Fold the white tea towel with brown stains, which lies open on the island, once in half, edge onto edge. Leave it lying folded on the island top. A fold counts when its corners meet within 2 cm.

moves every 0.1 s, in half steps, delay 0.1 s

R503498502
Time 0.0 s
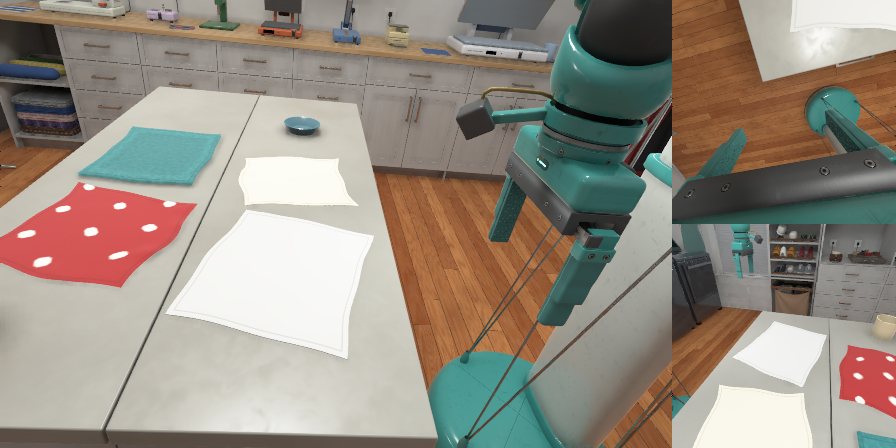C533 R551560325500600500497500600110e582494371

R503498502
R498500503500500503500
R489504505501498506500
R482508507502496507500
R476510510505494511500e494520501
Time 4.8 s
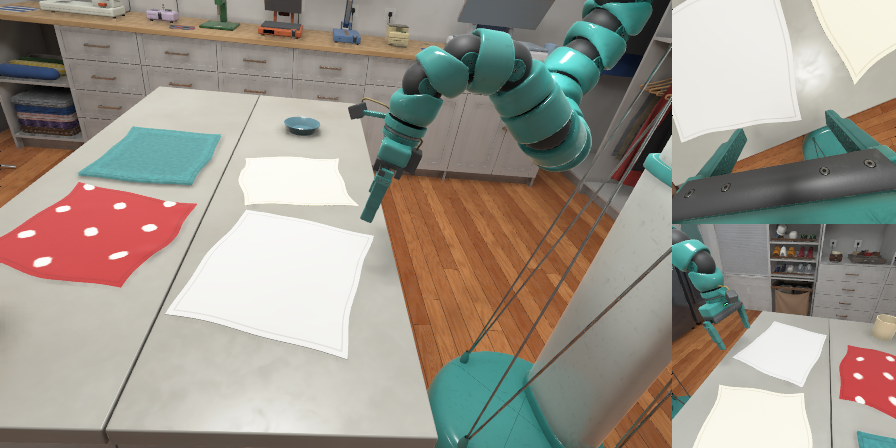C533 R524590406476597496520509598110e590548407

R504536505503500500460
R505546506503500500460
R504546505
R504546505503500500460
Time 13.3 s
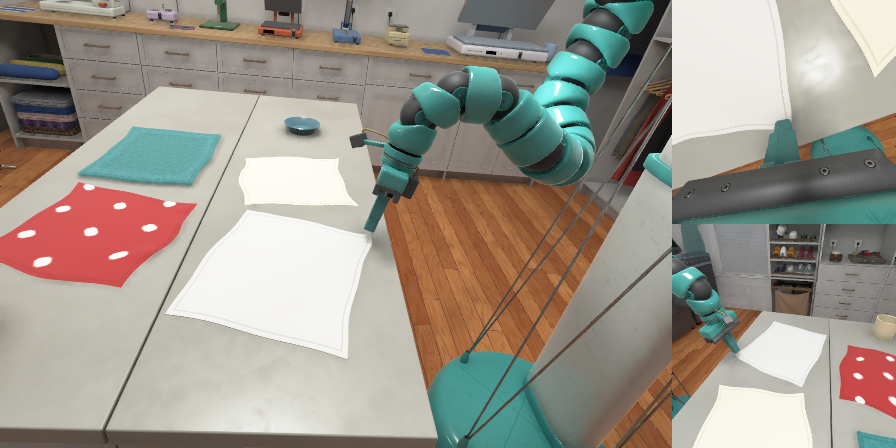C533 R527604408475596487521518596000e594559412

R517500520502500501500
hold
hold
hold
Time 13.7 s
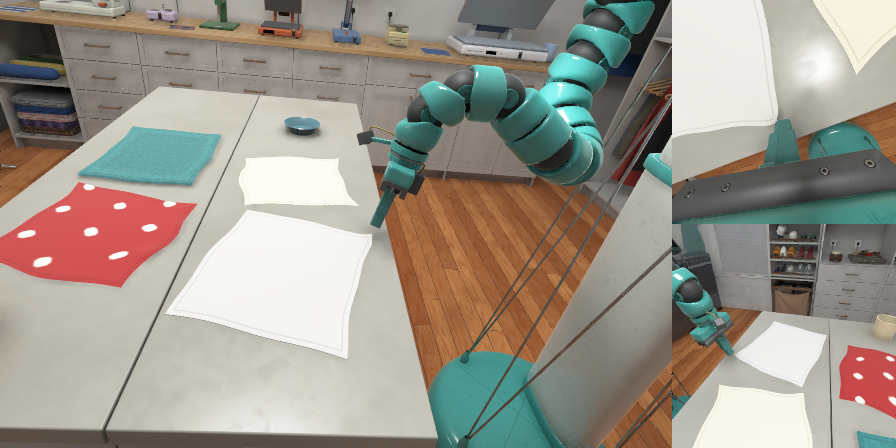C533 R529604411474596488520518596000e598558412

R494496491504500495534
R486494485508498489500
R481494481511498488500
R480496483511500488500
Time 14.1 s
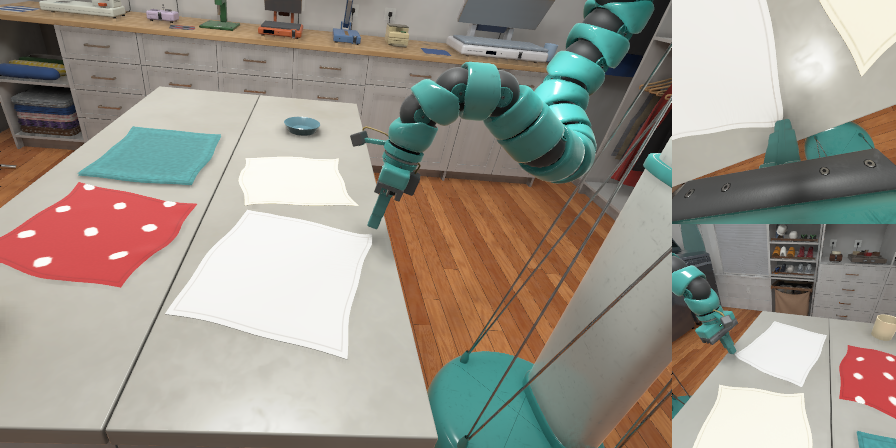C533 R527604409479598492520512597000e594557411

R482500484510500490500
R486506485508498489500
R491514491e477492508
R498518496501500498500
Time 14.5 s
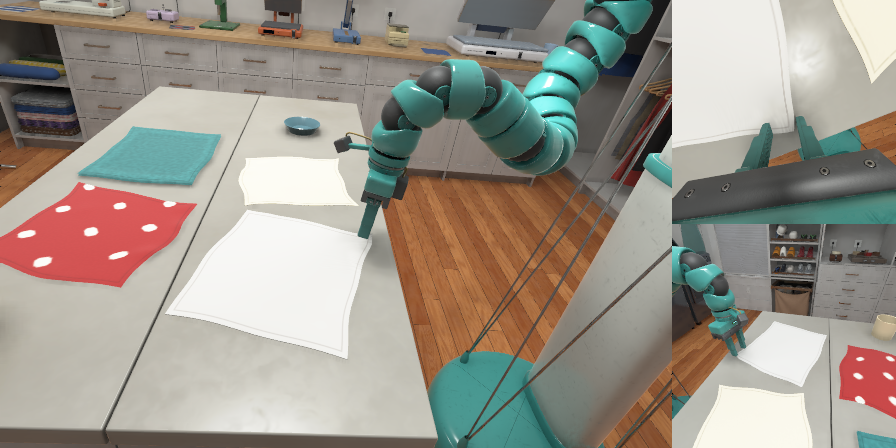C533 R523605406487599499521504598034e585556412

R503520500
R503518500
R501514498
R501510498
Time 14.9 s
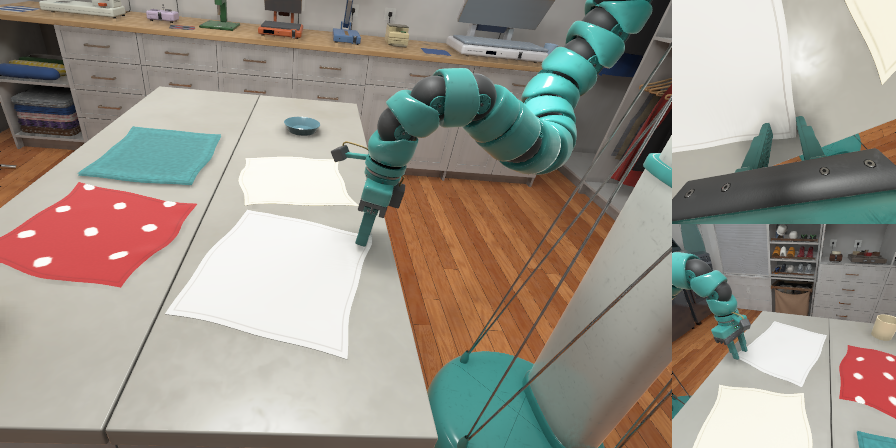C533 R523609406487599499521503598034e584557413

R502506501
R502504501500500500495
hold
R502504501500500500490
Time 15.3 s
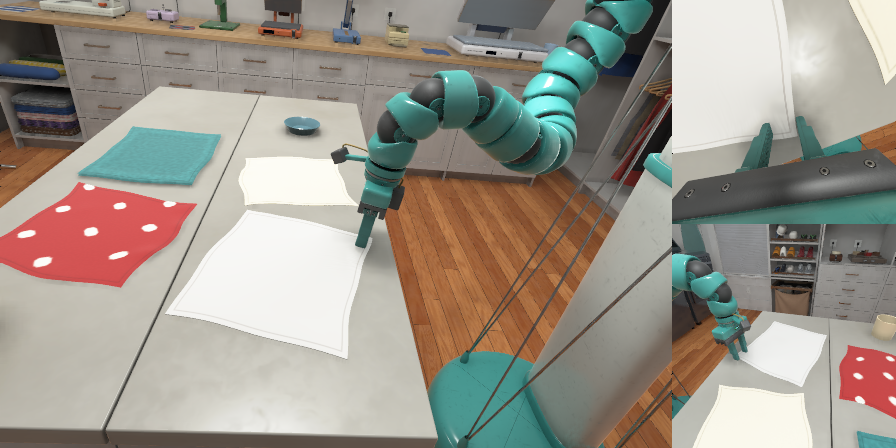C533 R523610406487599499521504598034e584557413

hold
R502504501499500502493
R502504501
R503504500497500500494
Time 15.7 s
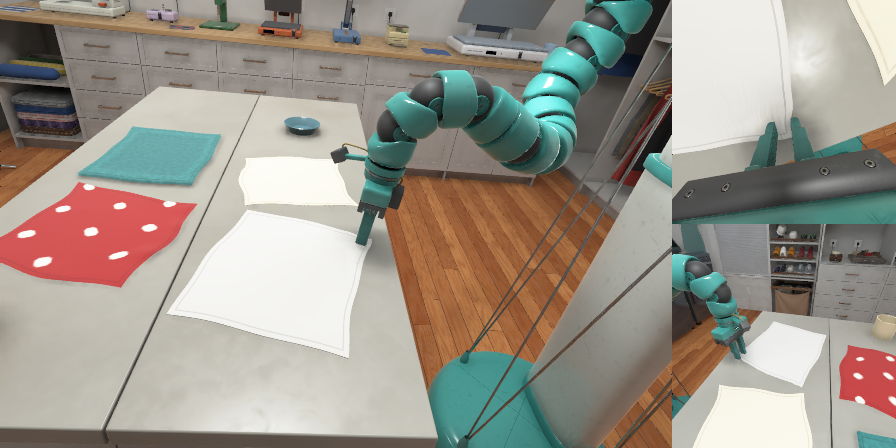C533 R523610406487599498521505598020e584557414

hold
R503504500497500500494
R504504501
R504504501497500500497
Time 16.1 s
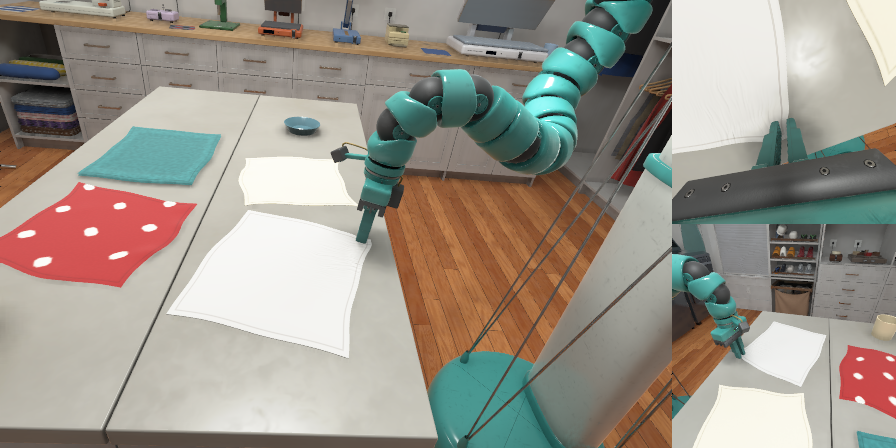C533 R523610406487599496521507597010e584557414

R503504500496498502500
R503506500496498502500
R503504500496500502500
R503504500494500501500
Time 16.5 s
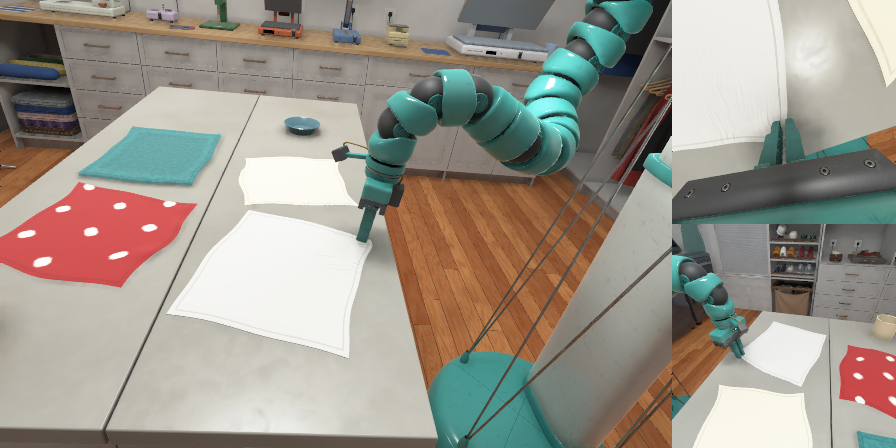C533 R523610407486599493520510597006e585558414

hold
R503502500500500500490
R503500500
hold
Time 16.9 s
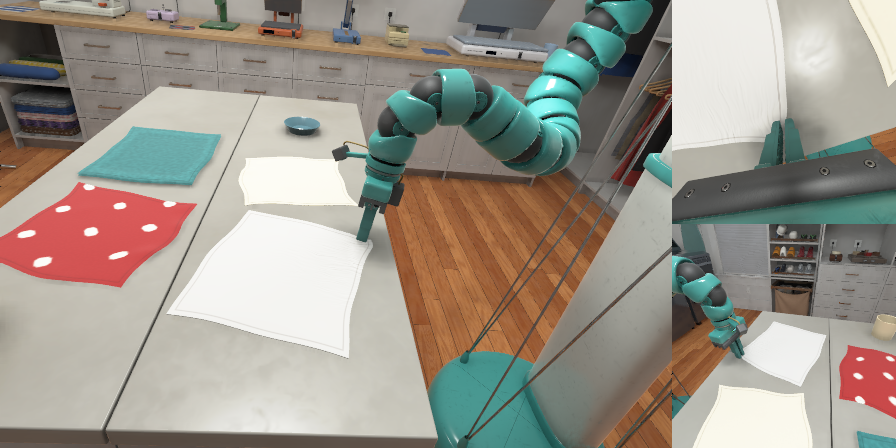C533 R523609407486599491521512597006e586558415

R503498500
R501496498499500502500
R503488500499500504500
R509480501500500507500
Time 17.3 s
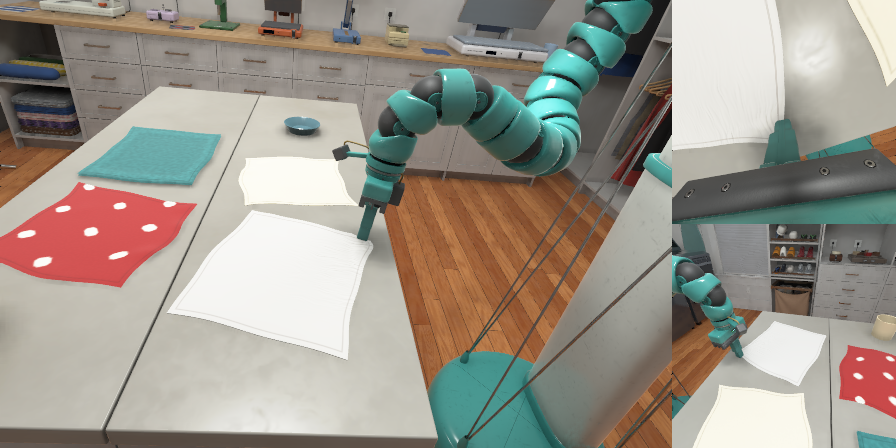C533 R523609407486599491521512597000e586558415

R515478506501500508500
R515484506500502507500
R509492504
hold
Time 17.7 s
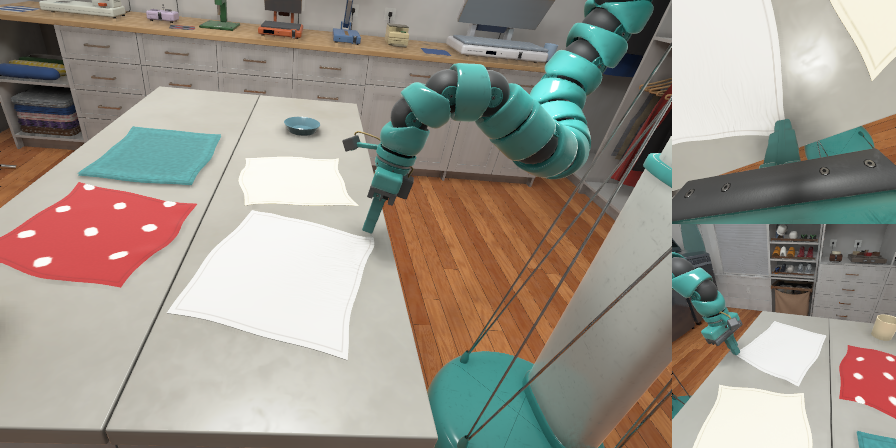C533 R526605408480598490521514597000e591556412

hold
R501488496496500499540
R499480492494500498500
R498482489494498498500
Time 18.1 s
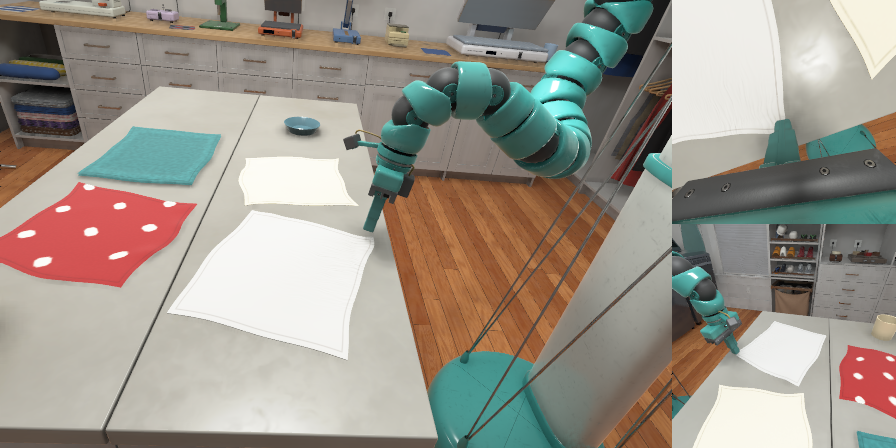C533 R526604408481597489521515597000e591556412

R498490489492498497500
R498498489492498497500
R498504489492500497500
R500514493494500498500
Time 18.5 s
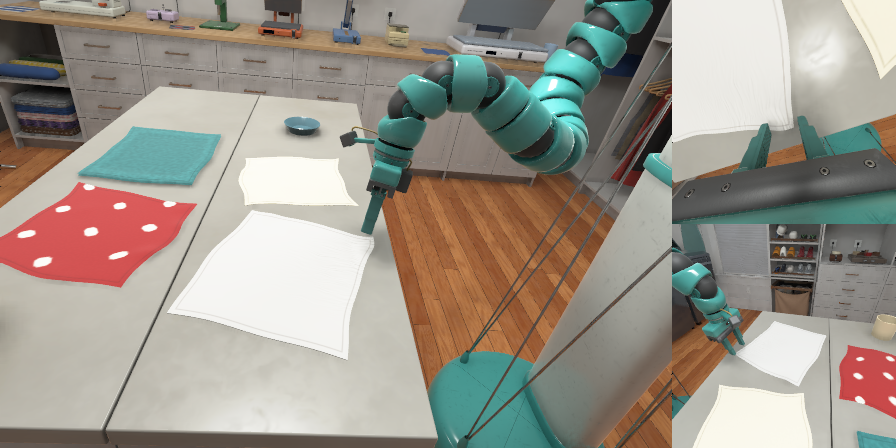C533 R525603406483597484520520596040e589554413

R501520496494500501500
R501522498496500502500
R502518497496500502500
R504512498497500500500
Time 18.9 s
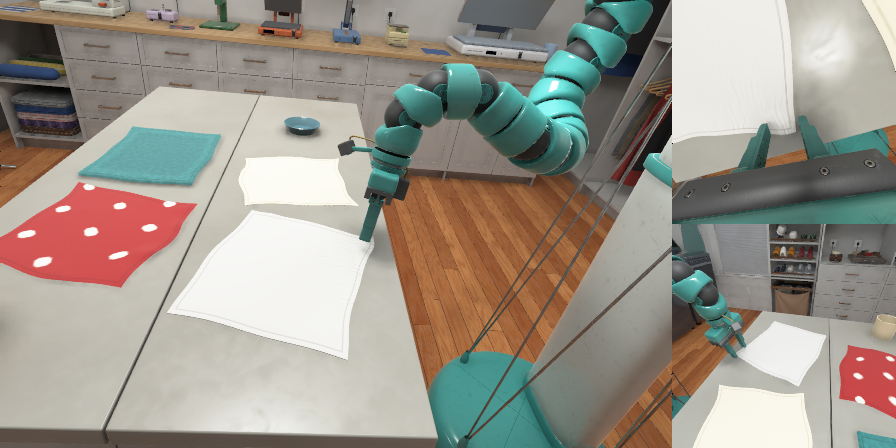C533 R524607405483597480520523595040e589556415

R503504500
Re495514504
hold
hold
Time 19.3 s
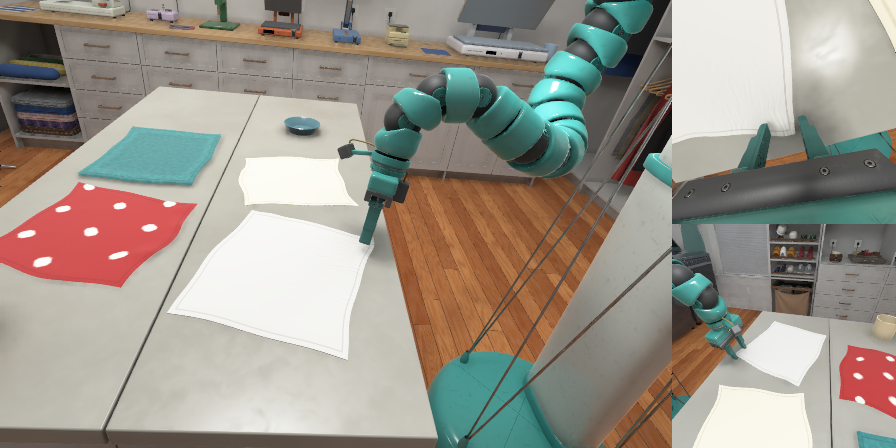C533 R525608405483596479520524595040e589558416

hold
R501498496486498499500e495506516
R500496493471498499500e492512531
R499494492466498500500
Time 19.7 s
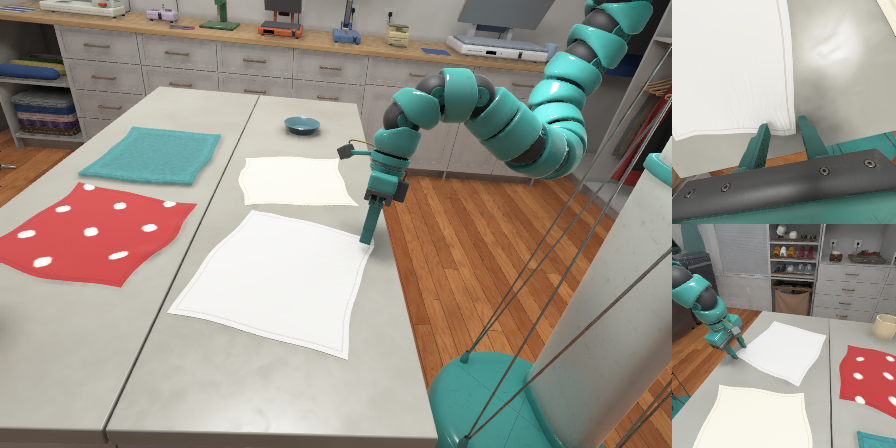C533 R525608404484595473520530593040e588559417

R497494488466496500500e492516539
R497492483466496502500e496526536
R497492483471498506500e499528529
R499492487475500507500e505524524
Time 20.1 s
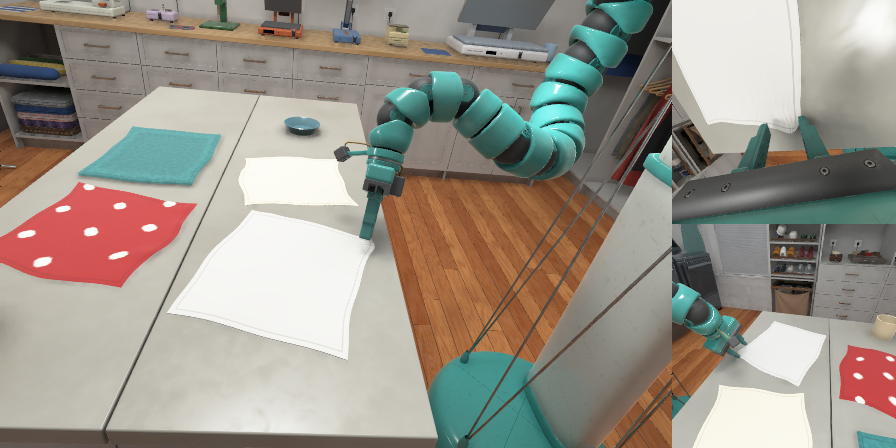C533 R524606402484586451518552584040e586562424

R500492490479500505500e503518520
R498494489488500503500
R499498487
R498500489
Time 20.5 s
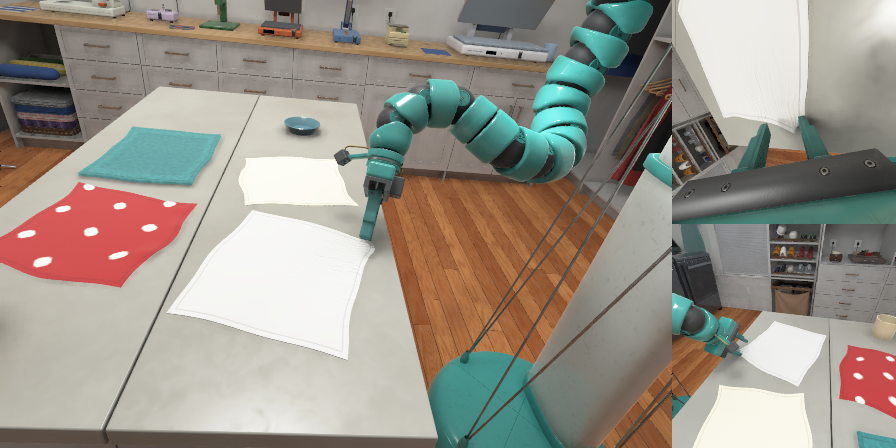C533 R524605400482579441516562577040e587566428

R500500493
R501500496
hold
hold
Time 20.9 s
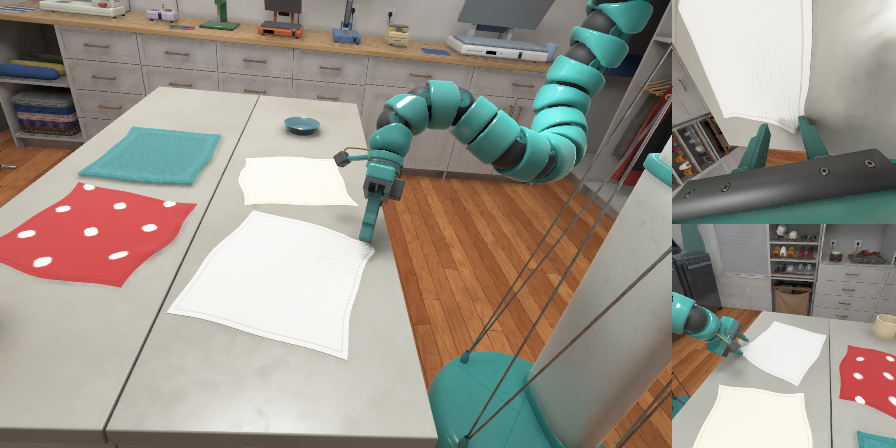C533 R523605399482579441516562577040e587566427

hold
R503502500505508496496
R504504501510518493500
R507504498513526492500
R505504496516530492500
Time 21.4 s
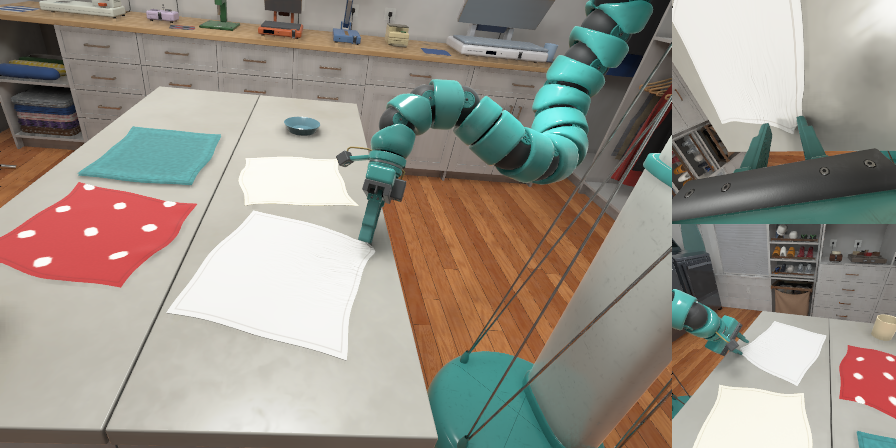C533 R524606399480582446525557578036e589565425

R504504495517530490500
R504504495517530487500
R504504498513526489500
R503502500510520493500
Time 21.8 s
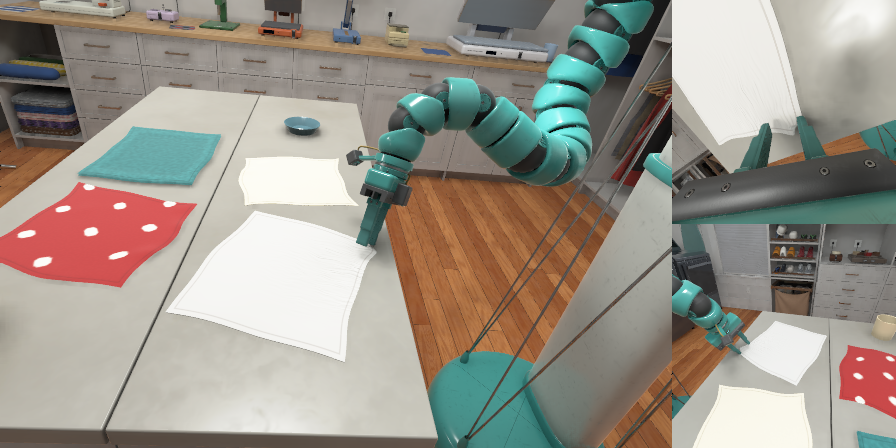C533 R524607398477589461545545577036e592564419

R501502498510518493500
R501502498510516493500
R501502498510516493500
R501502498509516491500
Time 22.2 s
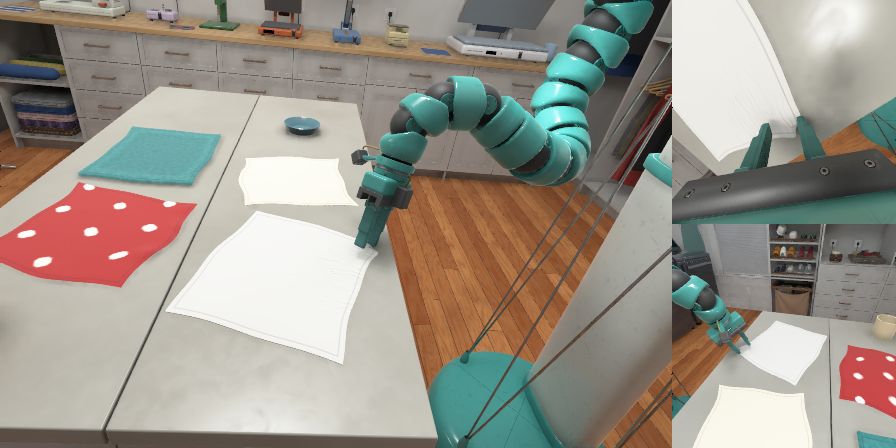C533 R524607398477593471557537573036e592562416

R501502498509516491500
R500504500509518491500
R498504499510524490500
R498504499511528488500
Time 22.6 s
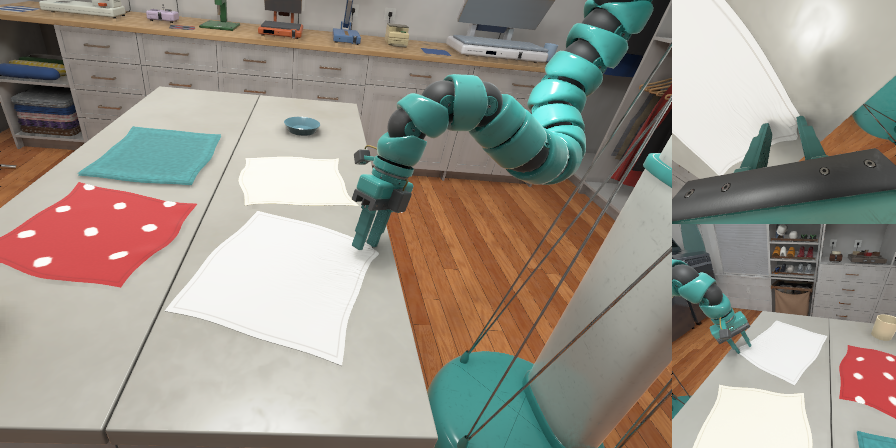C533 R524608398480596480569528567036e589561414

R498504499511524488500
R498504499508518489500
R501504498505510494500
hold
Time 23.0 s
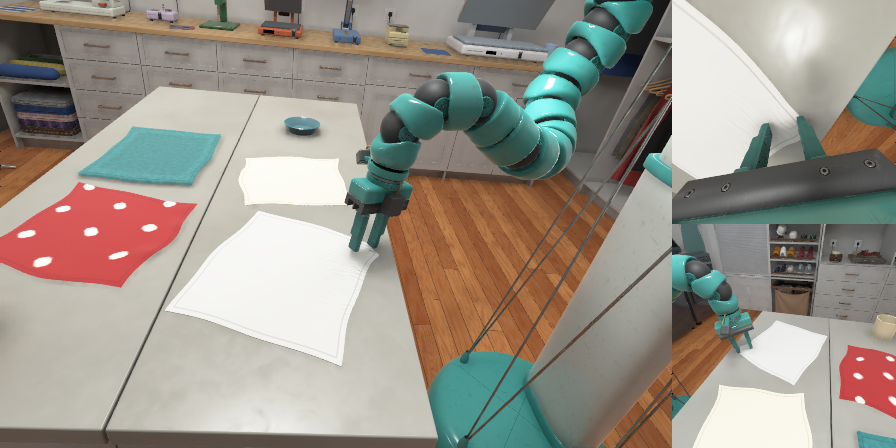C533 R523609398486598490580517557036e585559413

hold
R506500499
R511498498
R514498495
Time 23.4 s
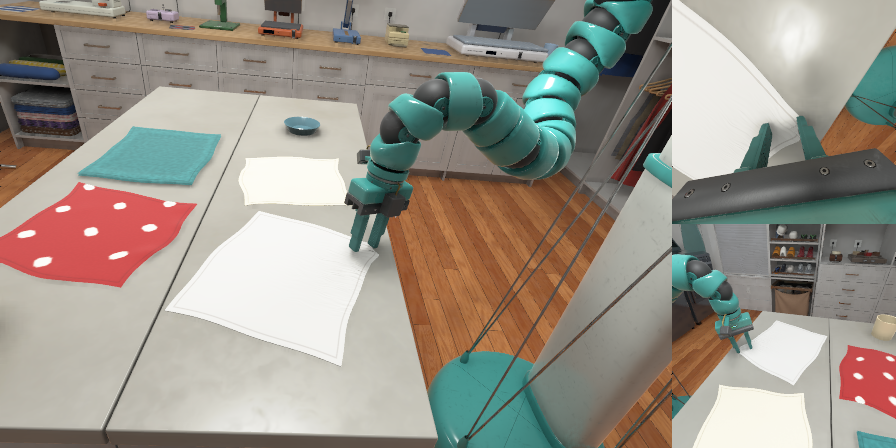C533 R523609398486599491581517556036e584559413

R513498492
R510500493501500498500
R505502494
R502502497501500498500
